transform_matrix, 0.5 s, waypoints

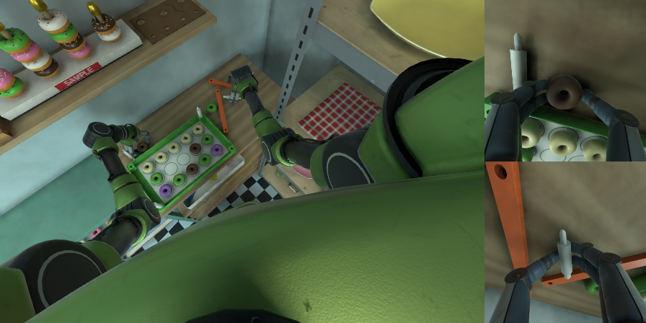R 695 -215 22, 10 20 -97, -91 42 0, 10, tips 0 -14 144, 12 12 146, -12 14 146. L 598 279 17, 0 0 -100, 57 -82 0, 46, tips 0 31 145, 12 -32 146, -12 -32 146. Base. Camera 85 -20 848, 30 -12 -94, -37 -93 0
right matrix: -0.409 -0.907 0.096 0.695 -0.885 0.420 0.201 -0.215 -0.223 -0.003 -0.975 0.022; gripper: 0.010; thumb: 0.000 -0.014 0.144; index: 0.012 0.012 0.146; middle: -0.012 0.014 0.146
left matrix: 0.819 0.573 -0.001 0.598 0.573 -0.819 0.005 0.279 0.002 -0.004 -1.000 0.017; gripper: 0.046; thumb: 0.000 0.031 0.145; index: 0.012 -0.032 0.146; middle: -0.012 -0.032 0.146
base: 0.000 0.000 0.000

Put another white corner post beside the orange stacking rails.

right matrix: -0.409 -0.907 0.098 0.694 -0.885 0.421 0.198 -0.215 -0.221 -0.005 -0.975 0.020; gripper: 0.000; thumb: 0.000 -0.001 0.139; index: 0.012 0.000 0.141; middle: -0.012 0.003 0.141
left matrix: 0.819 0.573 0.000 0.598 0.573 -0.819 0.005 0.279 0.003 -0.004 -1.000 0.017; gripper: 0.031; thumb: 0.000 0.025 0.144; index: 0.012 -0.027 0.146; middle: -0.012 -0.027 0.146
